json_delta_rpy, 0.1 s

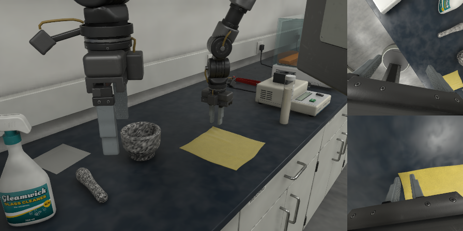R 179 -667 838, -1 0 -100, -79 62 1, 24. L 453 -60 1107, 0 0 -100, 0 -100 0, 110. Camera 381 339 1293, -3 -92 -39, -100 4 -1

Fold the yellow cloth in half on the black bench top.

{"right": {"position": {"x": -0.1, "y": -0.1, "z": -5.6}, "rotation": {"roll": -0.2, "pitch": -0.1, "yaw": 0.3}}}
